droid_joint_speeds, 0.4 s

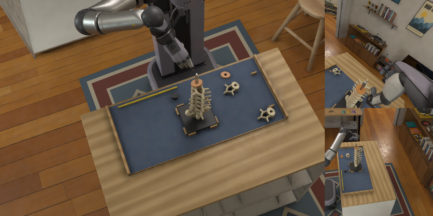R joints 114 69 101 117 -85 -76 54, 454 -140 1217, 3 33 -94, 100 8 6, 25, tips 13 13 91, 13 65 91, 5 36 62, -8 34 55. Torso joints 806. Base. Camera 1181 -391 2475, -43 8 -90, 33 94 -7

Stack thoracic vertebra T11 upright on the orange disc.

[0.00, 0.05, 0.00, 0.01, 0.00, 0.01, -0.03, 0.69, 0.000, 0.000, 0.000, 0.000, 0.000, 0.000, 0.000, 0.000, 0.000, 0.000, 0.000, 0.000, 0.000, -0.002, 0.181, 0.000]
